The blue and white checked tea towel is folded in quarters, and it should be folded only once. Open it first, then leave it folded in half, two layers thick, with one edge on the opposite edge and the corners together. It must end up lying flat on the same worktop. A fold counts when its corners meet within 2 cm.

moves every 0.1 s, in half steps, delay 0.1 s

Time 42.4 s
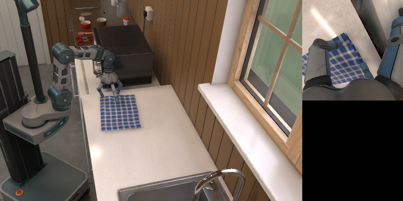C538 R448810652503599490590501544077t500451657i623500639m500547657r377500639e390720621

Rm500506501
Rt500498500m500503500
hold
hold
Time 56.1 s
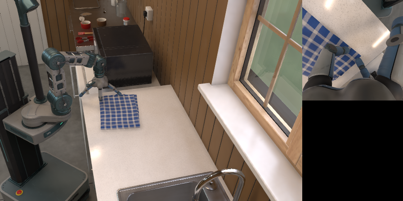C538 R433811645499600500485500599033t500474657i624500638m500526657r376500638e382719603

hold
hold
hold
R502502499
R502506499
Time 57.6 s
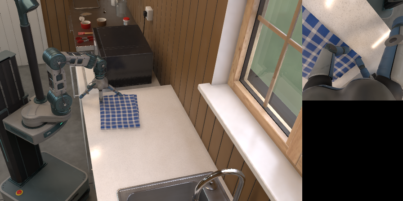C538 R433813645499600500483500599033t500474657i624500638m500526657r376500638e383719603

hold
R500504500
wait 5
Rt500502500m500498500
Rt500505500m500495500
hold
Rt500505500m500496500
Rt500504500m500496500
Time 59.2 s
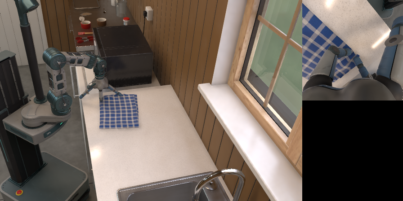C538 R433813645499600500483500599016t500483657i624500638m500518657r376500638e383719603

Rt500504501m500496501
Rt500504501m500496501
Rt500504500m500496500
Rt500505500m500495500
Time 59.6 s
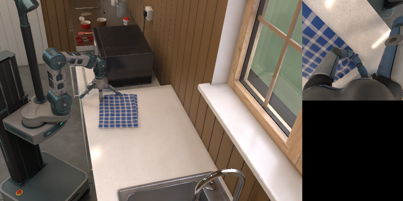C538 R433813645499600500483500599005t500489658i624500638m500513658r376500638e383719603

R500504500t500505500m500495500
Rt500500499m500494500
Rt500504498m500495497r501500501
Rt500509496i496500503m500488494r504500504
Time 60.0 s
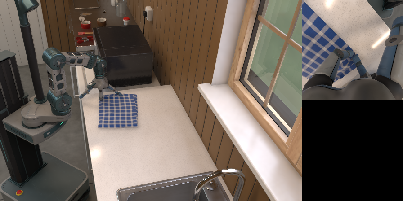C538 R433812645499600500483500599002t500489658i624500638m500510659r376500638e383719603

Rt500513494i493500506m500484490r507500506
Rt500513493m500482490
Ri493500505r507500505
Ri493500505r507500505
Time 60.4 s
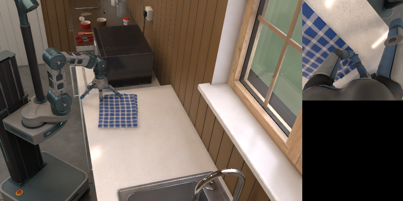C538 R433813645499600500483500599001t500491658i619500642m500510658r381500643e383719603

Ri493500505r507500505
Ri493500505r507500505
Ri493500505r507500505
Ri493500504r507500504
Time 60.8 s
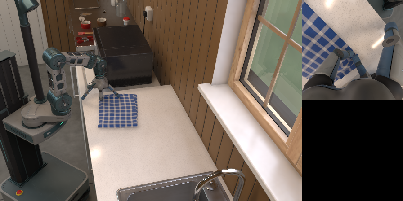C538 R433813645499600500483500599000t500491658i611500648m500510658r389500648e383719603

Ri493500504r507500504
Ri492500504r506500504
Ri493500504r507500503
Rr504500502
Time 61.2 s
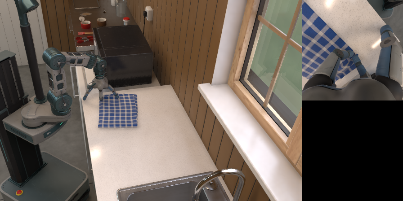C538 R433813645499600500483500599000t500491658i601500654m500510658r398500654e383719603

Rr501500500
Rr502500501
Ri499500500
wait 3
R500498500
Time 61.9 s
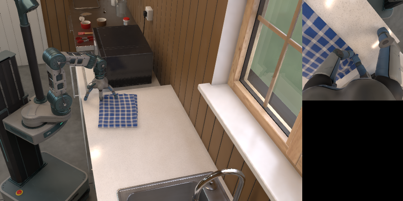C538 R433813645499600500483500599000t500491658i597500656m500510658r402500656e383719603

R502492499
R506482500
R510474498
R514468497
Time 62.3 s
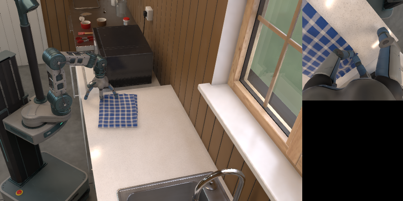C538 R435809645499600500483500599000t500491658i597500656m500510658r402500656e383719603

R517466493
R520464492
R522464489
R523468487
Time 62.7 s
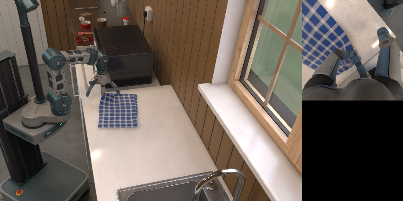C538 R438803643499600500483500599000t500491658i597500656m500510658r402500656e383719602

R521472488
R517476489
R513482490
R508490493
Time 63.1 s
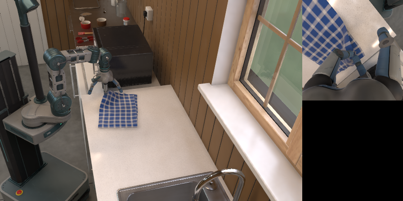C538 R442797641499600500483500599000t500491658i597500656m500510658r402500656e384719602

hold
hold
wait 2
Re504500494
Re511502485
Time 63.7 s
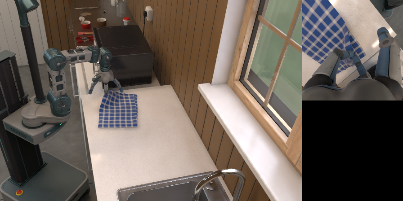C538 R443796640499600500483500599000t500491658i597500656m500510658r402500656e384719601

Re517502478
Re517502476
R500500500e515504479
Re514504482
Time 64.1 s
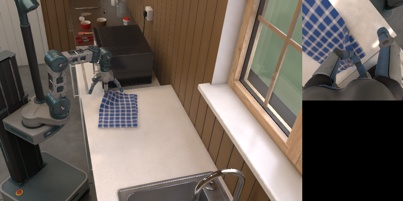C538 R443796640499600499483501599000t500491658i597500656m500510658r402500656e387719597

Re512506482
hold
Re508508486
R504496499
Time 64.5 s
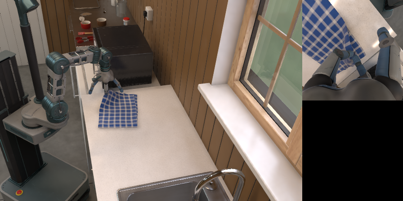C538 R443796640499600499483501599000t500491658i597500656m500510658r402500656e389720595

R510486487
R518478485
R522474481
R527472475
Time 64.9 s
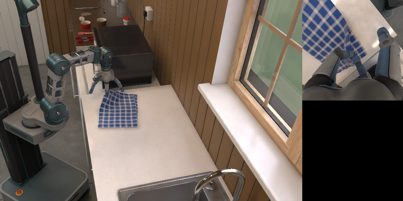C538 R445793638499600500483500599000t500491658i597500656m500510658r402500656e390721593

R530470471
R533470468
R535470463
R539470457
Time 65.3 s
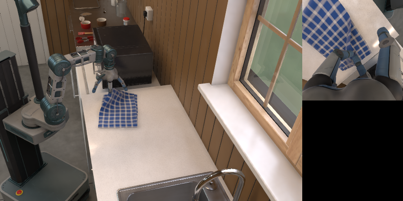C538 R452786632499600500483500599000t500491658i597500656m500510658r402500656e393721592

R539468452
R539470452e526518479
R536476454499500498500e533530468
R531480453499500496500
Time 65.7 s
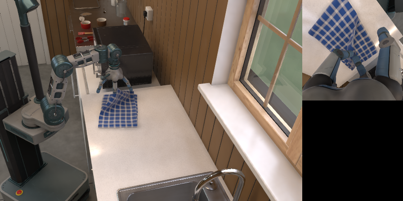C538 R460780622499600500483500599000t500491658i597500656m500510658r402500656e398725588

R532480451498500494500
R538478442498500494500
R543478429497500493500
R546478424495500493500
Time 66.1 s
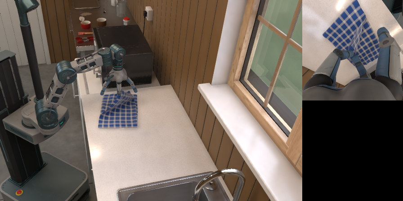C538 R467776612502600498483502598000t500491658i597500656m500510658r402500656e402727584

R545480422495502493500
R545486422495502493500
R542488419497500493500
R538492416497500493500
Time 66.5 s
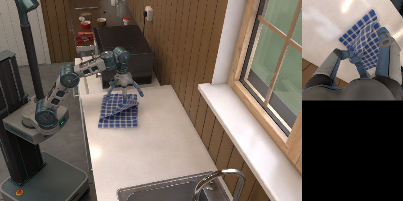C538 R477772593508600495484506598000t500491658i597500656m500510658r402500656e408731578

R534494418495500493500
R530496417496500495500
R527500421496500495500
R524504424
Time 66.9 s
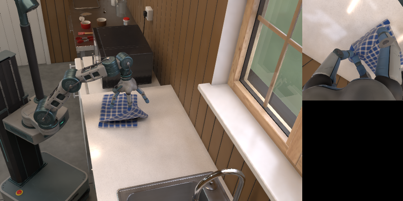C538 R483771578511599493483509598000t500491658i597500656m500510658r402500656e411733573

R520506426499500496500
R518508431499500496500
R513508435
R511510440
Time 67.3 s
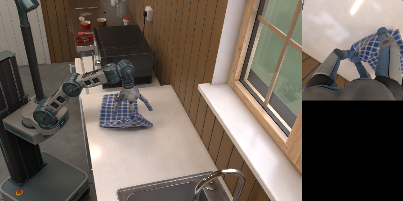C538 R488773561513599492484510598000t500491658i597500656m500510658r402500656e414736566

R508510443
R503512447
R501512452
R500512457
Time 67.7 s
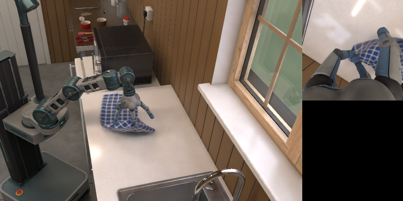C538 R489775550513599492484510598000t500491658i597500656m500510658r402500656e415737562

R501508470
R499504486499500498500
hold
hold
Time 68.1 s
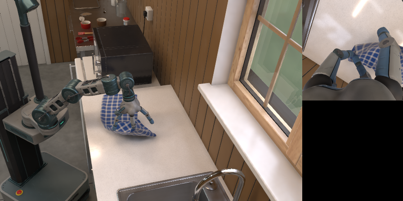C538 R489777544514599491484511598000t500491658i597500656m500510658r402500656e415738558

hold
hold
hold
hold
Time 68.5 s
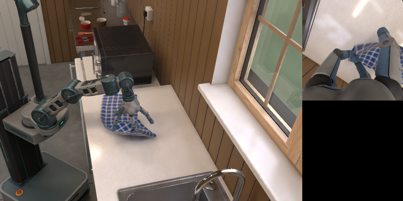C538 R489777544514599491484511598000t500491658i597500656m500510658r402500656e415738558

hold
R499504486
R497510471
R495516459
R492518458501500502500
R489520455
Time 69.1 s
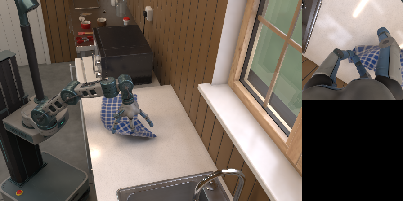C538 R488779539514599491484511598000t500491658i597500656m500510658r402500656e414739556

R488522453501500502500
R483524451501500502500
R479528450501500504500
R473530453501500504500
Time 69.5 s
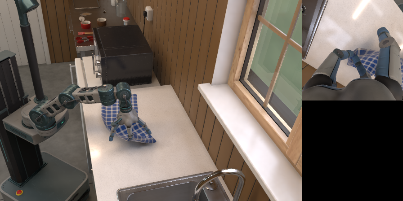C538 R486783529513599492484510598000t500491658i597500656m500510658r402500656e413741550

R468532457503502503500
R463534461503502503500
R460534464504500505500
R462534468504500505500
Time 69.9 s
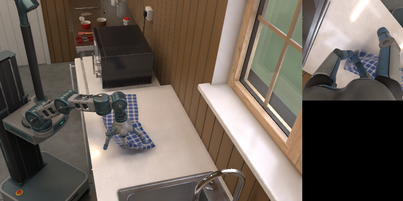C538 R478791519510599494484508598000t500491658i597500656m500510658r402500656e408744541

R461534472502500506500
R462532474502500506500
R463528478504500505500
R467526483
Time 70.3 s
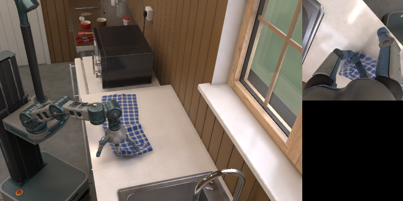C538 R470798513506600495484506599000t500491658i597500656m500510658r402500656e403748535

R473522487503500503500
R484514491
hold
R500500500
